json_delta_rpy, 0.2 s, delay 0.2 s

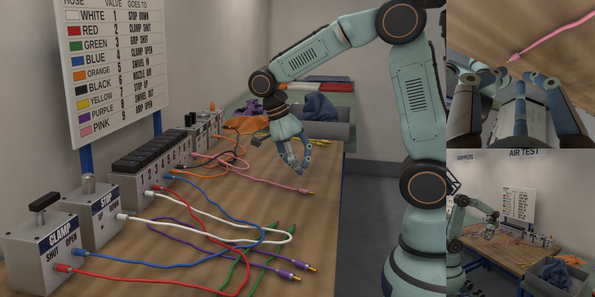R 281 -60 76, -40 -3 -91, 3 -100 2, 21, tips 0 -34 146, 10 6 147, -9 5 146. Base. Camera 181 1003 461, 28 -91 -30, -96 -29 -1

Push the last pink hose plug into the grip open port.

{"arm": {"position": {"x": -4.6, "y": 0.4, "z": -12.2}, "rotation": {"roll": 0.4, "pitch": 1.0, "yaw": -5.3}}}
